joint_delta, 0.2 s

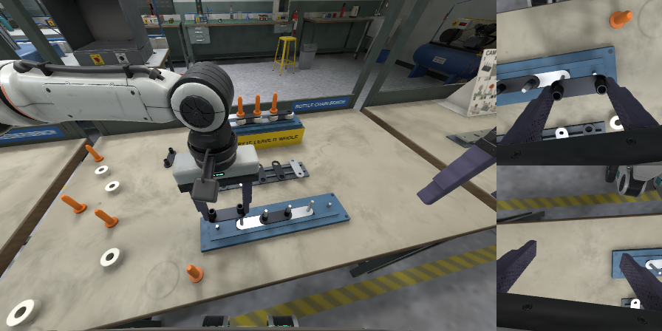R joints 107 84 -76 120 -72 115 -140, 315 -390 198, 0 0 -100, 0 100 0, 128. L joints 102 24 -90 118 102 -90 104, 337 50 105, 0 0 -100, -19 98 0, 79. Torso joints 329. Base. Camera 150 0 448, 69 0 -72, 0 -100 0

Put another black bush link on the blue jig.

R500501500500500500499500 L490500493505486509505487 B500500500
